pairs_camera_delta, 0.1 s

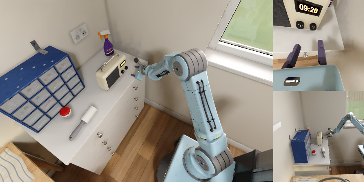R -3 -164 967, -61 -26 75, 43 -90 3, 52. Base. Camera 1607, -2 -59 -81

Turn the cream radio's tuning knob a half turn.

position x=-12 y=-2 z=+12 grip=-7 | base forward=+0 left=+0 turn_left=+0.0
